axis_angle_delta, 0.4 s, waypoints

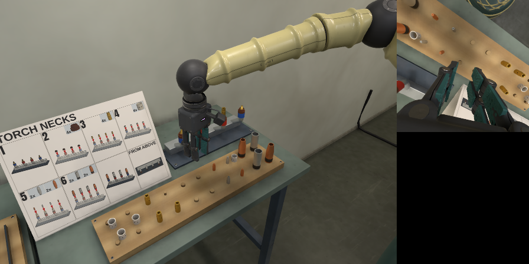R 652 233 126, 0 0 -100, -47 88 0, 30. Camera 55 452 643, 76 -29 -58, -37 -93 -2

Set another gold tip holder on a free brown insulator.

position: -6.3 6.4 -3.6; rotation: 0.00 0.01 1.00 38.3
